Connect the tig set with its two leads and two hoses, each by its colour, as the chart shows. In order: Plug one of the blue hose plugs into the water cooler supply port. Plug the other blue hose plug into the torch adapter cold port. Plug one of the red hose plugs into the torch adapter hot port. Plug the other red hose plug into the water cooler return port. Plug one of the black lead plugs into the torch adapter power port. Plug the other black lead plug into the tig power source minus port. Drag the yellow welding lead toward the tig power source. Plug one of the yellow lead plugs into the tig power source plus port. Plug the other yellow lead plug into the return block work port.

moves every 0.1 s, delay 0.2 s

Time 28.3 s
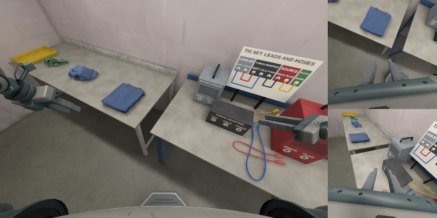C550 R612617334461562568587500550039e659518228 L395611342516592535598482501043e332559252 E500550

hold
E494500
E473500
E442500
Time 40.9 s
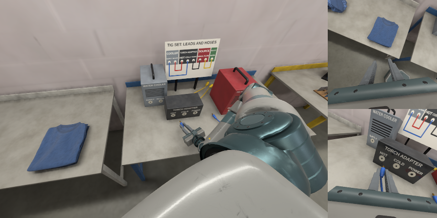C550 R526689371466541585588483544018e595604351 L350611258492592538578482560043e354559148 E463550

R440503535507508509500e448529504
R443503542507508508500e450524504
R447503546507507508500e451520503
R449502549507507507500e450518503
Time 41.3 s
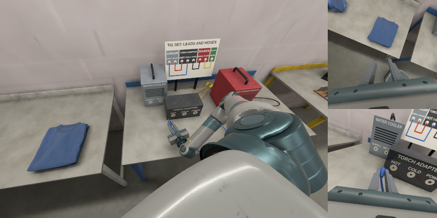C550 R505690380470530591593489534018e577616353 L350611258492592538578482560043e354559148 E463550

R451502550507507507500e449517501
R452502551507508507500e447517499
R454503553507508507500e446515497
R458503554506507506500e445513495
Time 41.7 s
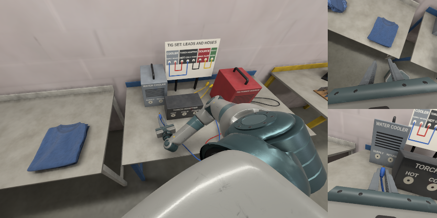C550 R488691396476520595596494526018e561622353 L350611258492592538578482560043e354559148 E463550

R466505551505506505500e452510494
R477505546504504504500e461507495
R488503532
R496501518501501501500
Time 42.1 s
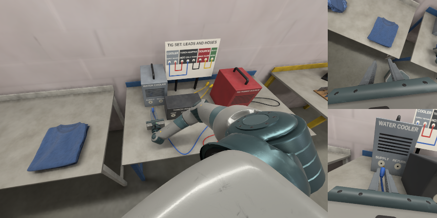C550 R474693414483511598598499517018e544626351 L351611258492592538578482560043e355559148 E463550

hold
hold
hold
hold
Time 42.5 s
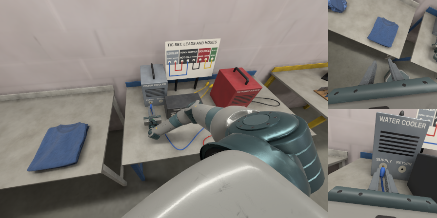C550 R472693420484509598599500516018e542626351 L351611257492592538578482560043e355558147 E463550

hold
hold
R502500500
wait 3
R502484500499500500500
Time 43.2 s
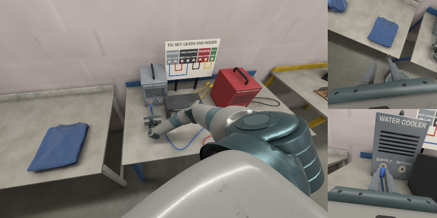C550 R472694420484509598599500516018e542626351 L351611258492592538578482560043e355559148 E463550

R502470500497500500500
R502466498491500499500
R503474494485500498500
R503487488481499497500
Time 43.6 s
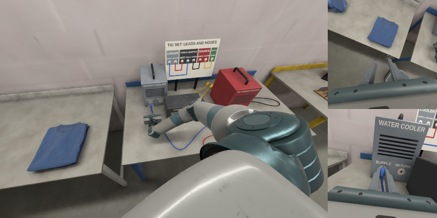C550 R472687420484513598599500516018e546621355 L351611257492592538578482560043e355558147 E463550

R504495483479499497500
R504501479478499496500
R504504480478499496500
R503506486478499496500
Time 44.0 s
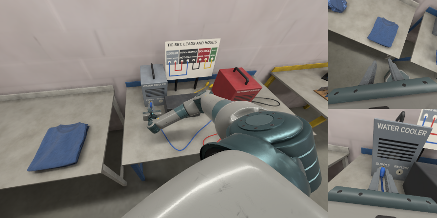C550 R473684415484536592599500517018e554613360 L351611257492592538578482560043e355559147 E463550

R502508495478499496500e505478513
R500508507480500497500
R499508515483500497500
R499505515489500498500
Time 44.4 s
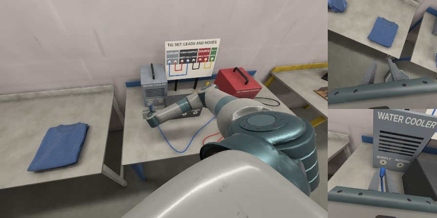C550 R473687413486557581598500518018e557607364 L350611258492592538578482560043e355559148 E463550

hold
R500500503
R501499501
hold
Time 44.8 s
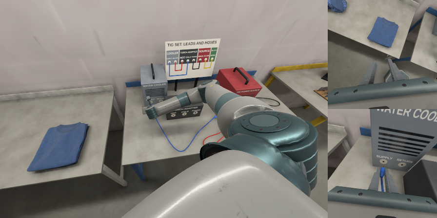C550 R473688416487565575598499518018e557604366 L351611257492592538578482560043e355558147 E463550

hold
hold
R501501501503500501500
R500503503506499502500
R500504504509499503500
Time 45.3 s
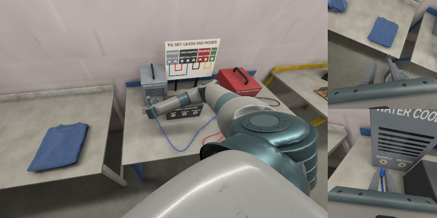C550 R473688417487565575598500518018e557604366 L351611257492592538578482560043e355558147 E463550

R500504504510498503500
R500504504511499503500
R500503505510499502500
R499503506507499501500
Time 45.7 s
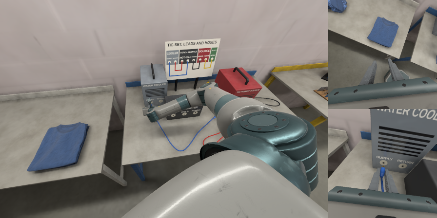C550 R472690418484556581598501519018e556608364 L351611257492592538578482560043e355558147 E463550

R499500509504499501500
R499499513
R499499514
R500499512
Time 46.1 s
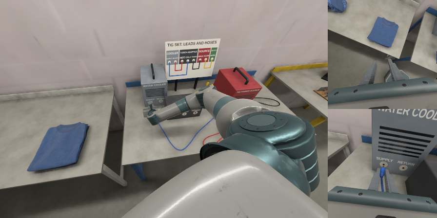C550 R472691421482551584598500520018e555610363 L351611257492592538578482560043e355559147 E463550

R500499506
hold
hold
hold
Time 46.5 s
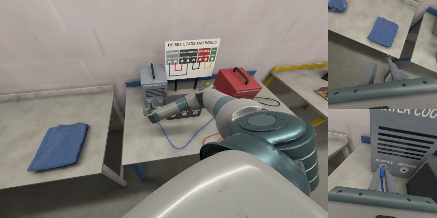C550 R471691424482551584598501520018e554609363 L351611257492592538578482560043e355558147 E463550

R500497508
R499497514
R498497519
R498498520
R498498517
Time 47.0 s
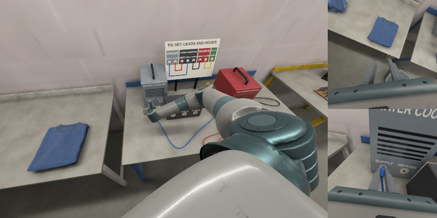C550 R471691426482552584598501520018e553609364 L351611258492592538578482560043e355559148 E463550

R499497515
R500497503
R502497496
R502497494
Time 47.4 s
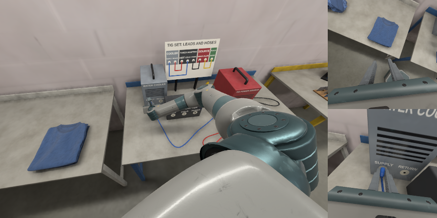C550 R471691428483553583598500520018e553609364 L350611258492592538578482560043e354559149 E463550

R502497493
hold
hold
hold
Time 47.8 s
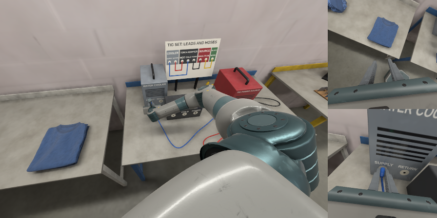C550 R471691426483551584598501520018e554609362 L351611257492592538578482560043e355558146 E463550

hold
hold
R501498494500500500523
hold
hold
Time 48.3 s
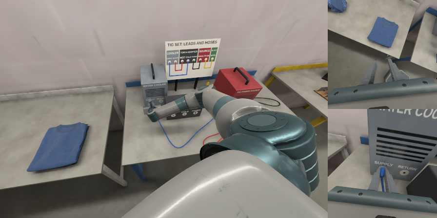C550 R471691426482550585598501520023e554609362 L351611257492592538578482560043e355558146 E463550

hold
R501498499
R502485494
R504469487e510484508
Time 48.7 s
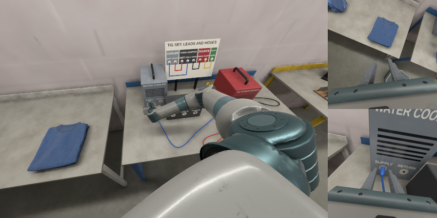C550 R471691426482550585598501520041e554610363 L351611258492592538578482560043e355559148 E463550

R508453484499502500500
R513445484499504500500
R524443487498507500500
R535446489498510499500
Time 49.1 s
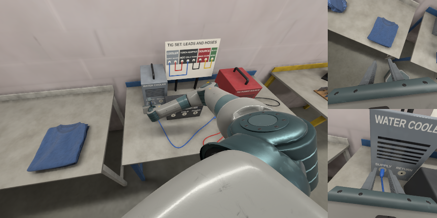C550 R473679421484551585598501518041e559603366 L351611257492592538578482560043e355558147 E463550

R550457490498512499500
R561469489498512499500
R570482488498512500500
R574489487498512500497
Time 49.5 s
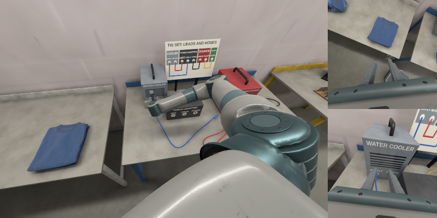C550 R484665418492553584600500509041e570596367 L351611257492592538578482560043e355559147 E463550

R575495486498512500500e544484490
R574497486498512500500
R573500485498511500500
R573500485498511500500
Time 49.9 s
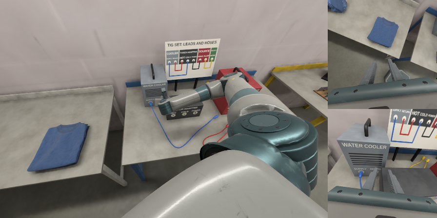C550 R507661414503555583600501496038e585590364 L350611257492592538578482560043e354559147 E463550

R573500485498511500500
R573500485498511500500
R573500485498511500500
R573499485498511500500
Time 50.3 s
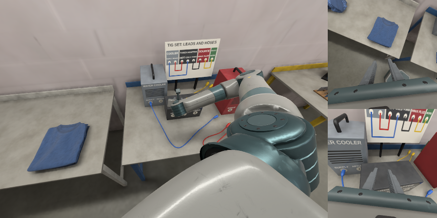C550 R531661409513557581599501484038e600584358 L350611258492592538578482560043e354559147 E463550

R573499485498511500500
R572499485498511500500
R572501484498511500500
R572503484498512500500
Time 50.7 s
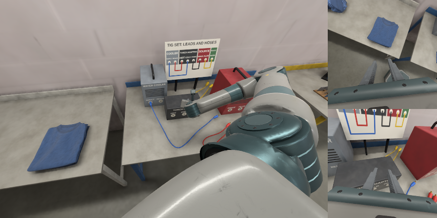C550 R554661404522559578596501472038e613575351 L350611258492592538578482560043e354559148 E463550

R572507486498512500500
R570514487498512501500
R566524490498513501500
R561535493498513501500
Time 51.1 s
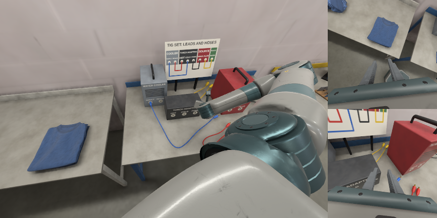C550 R578663399532561573591500460038e622566345 L350611258492592538578482560043e354559148 E463550

R551546497497513501500
R540554500497512501500
R527554503498510501500
R517549503499508501500e481530512
